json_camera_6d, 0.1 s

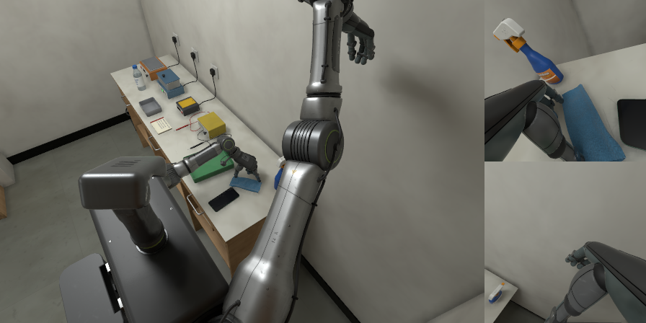R 271 -276 788, 3 67 74, 83 -43 36, 114, tips 18 -13 147, 25 124 148, 5 125 149, -15 125 145, -33 123 122. L 30 87 1494, 2 67 74, -97 -16 17, 77, tips 18 9 147, 18 -120 149, 8 -52 88, -12 -48 79, -26 -47 71. Camera 2038, -3 -67 -74
{"right": {"position": [0.271, -0.276, 0.788], "rotation": [-0.560, -0.604, 0.568, 0.828, -0.433, 0.357], "gripper": 0.114, "thumb": [0.018, -0.013, 0.147], "index": [0.025, 0.124, 0.148], "middle": [0.005, 0.125, 0.149], "ring": [-0.015, 0.125, 0.145], "little": [-0.033, 0.123, 0.122]}, "left": {"position": [0.030, 0.087, 1.494], "rotation": [-0.236, 0.727, -0.645, -0.971, -0.163, 0.173], "gripper": 0.077, "thumb": [0.018, 0.009, 0.147], "index": [0.018, -0.120, 0.149], "middle": [0.008, -0.052, 0.088], "ring": [-0.012, -0.048, 0.079], "little": [-0.026, -0.047, 0.071]}}

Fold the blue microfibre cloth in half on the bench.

{"right": {"position": [0.271, -0.276, 0.788], "rotation": [-0.560, -0.604, 0.568, 0.828, -0.433, 0.356], "gripper": 0.114, "thumb": [0.018, -0.013, 0.147], "index": [0.025, 0.124, 0.148], "middle": [0.005, 0.125, 0.149], "ring": [-0.015, 0.125, 0.145], "little": [-0.033, 0.123, 0.122]}, "left": {"position": [0.030, 0.088, 1.494], "rotation": [-0.237, 0.727, -0.645, -0.971, -0.164, 0.172], "gripper": 0.068, "thumb": [0.018, 0.001, 0.149], "index": [0.018, -0.112, 0.150], "middle": [0.008, -0.052, 0.087], "ring": [-0.012, -0.048, 0.076], "little": [-0.025, -0.047, 0.069]}}
